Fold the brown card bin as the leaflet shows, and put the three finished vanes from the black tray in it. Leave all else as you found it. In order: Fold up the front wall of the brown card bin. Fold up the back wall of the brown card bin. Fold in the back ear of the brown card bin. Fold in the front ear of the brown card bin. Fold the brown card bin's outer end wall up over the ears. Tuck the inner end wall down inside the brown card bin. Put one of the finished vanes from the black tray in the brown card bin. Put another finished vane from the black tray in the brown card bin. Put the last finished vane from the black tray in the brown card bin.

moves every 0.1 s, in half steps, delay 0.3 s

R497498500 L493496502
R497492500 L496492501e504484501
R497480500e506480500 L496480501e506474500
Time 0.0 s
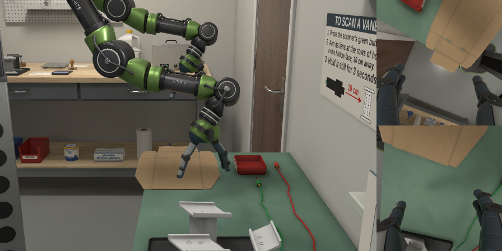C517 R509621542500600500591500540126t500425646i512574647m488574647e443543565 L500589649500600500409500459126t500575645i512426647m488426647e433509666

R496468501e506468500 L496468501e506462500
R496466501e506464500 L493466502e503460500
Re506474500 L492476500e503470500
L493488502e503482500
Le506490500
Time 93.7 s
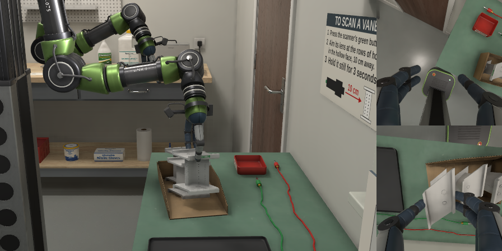C517 R503604528500600500482500598052t500466645i512535647m488535647e413550544 L467571643523597508535500406072t500545646i512456647m488456647e367547653

R497522500
R497512500
R499502501
hold
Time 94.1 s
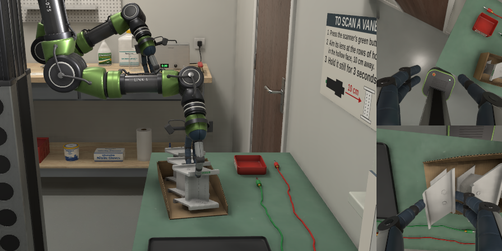C517 R503615528500600500481500598052t500466645i512535647m488535647e413550544 L467571643523597509535500406072t500545646i512456647m488456647e367547653

hold
R497500500t500514497i500488498m500488498
Rt500501500i500499500m500499500
Rt500499500i500501500m500501500
Rt500498500i500503500m500503500
Rt500498500i500504500m500504500
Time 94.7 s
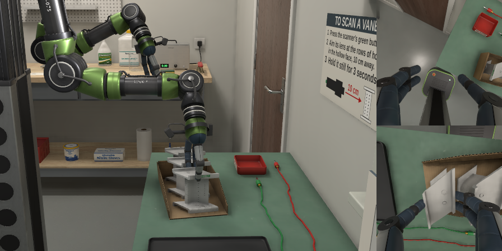C517 R503617528501600500482500598052t500466645i512535647m488535647e413550544 L467571643523597508535500406072t500545646i512456647m488456647e367547653

Rt500494500i500506500m500506500
Rt500494500
Ri500503500
Rt500498500
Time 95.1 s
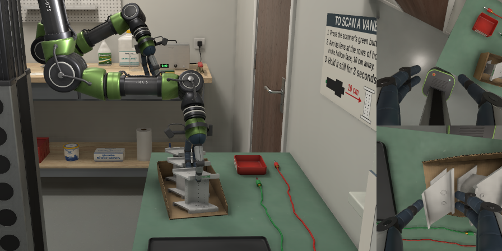C517 R503617528501600500482500598059t500462645i512538647m488538647e413550544 L467571643523597508535500406072t500545646i512456647m488456647e367547653

hold
R499482501
R499456501
R486432500
R459424499
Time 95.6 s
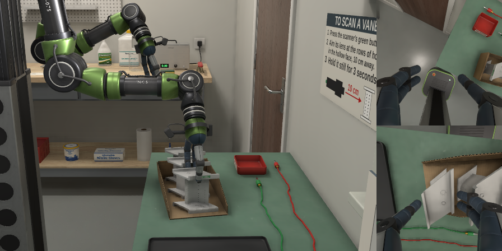C517 R503617528501600500482500598068t500456645i512542647m488542647e413550544 L467571643523597508535500406072t500545646i512456647m488456647e367547653

R426432498
R400444497
R384454499
R376460499
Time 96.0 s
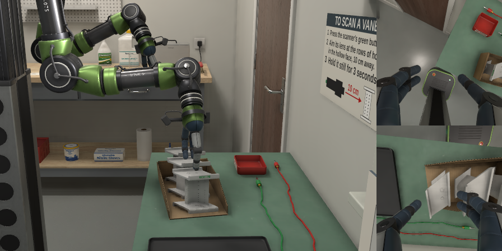C517 R500606528501600500481500598068t500456645i512542647m488542647e411550544 L467571643523597508535500406072t500545646i512456647m488456647e367547653

R397468500
R436480500
hold
hold
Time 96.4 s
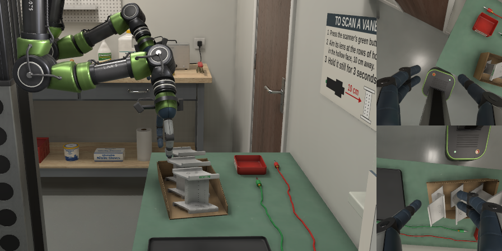C517 R483599528501600500481500598068t500456645i512542647m488542647e393550544 L467571643523597508535500406072t500545646i512456647m488456647e367547653

R500500500
hold
hold
hold
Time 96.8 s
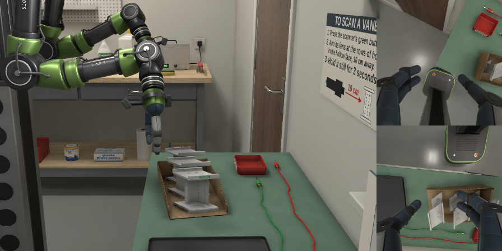C517 R475597528501600500481500598068t500456645i512542647m488542647e386549543 L467571643523597508535500406072t500545646i512456647m488456647e368547653

R496500499
hold
hold
hold
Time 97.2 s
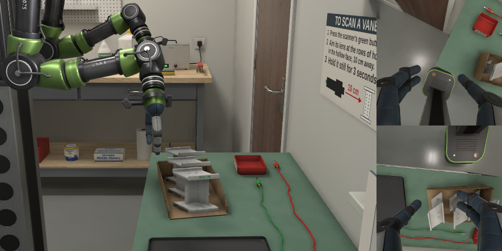C517 R475597528501600500481500598068t500456645i512542647m488542647e386549543 L467571643523597508535500406072t500545646i512456647m488456647e368547653

hold
hold
hold
hold
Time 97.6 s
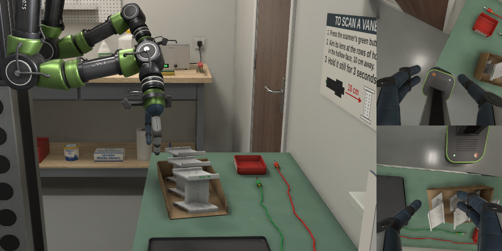C517 R475597527501600500481500598068t500456645i512542647m488542647e385549544 L467571643523597508535500406072t500545646i512456647m488456647e368547653

hold
hold
hold
hold
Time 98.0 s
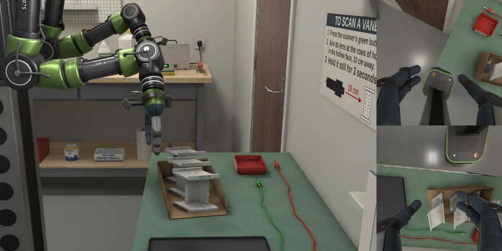C517 R475597527501600500481500598068t500456645i512542647m488542647e385549543 L467571643523597508535500406072t500545646i512456647m488456647e368547653

done
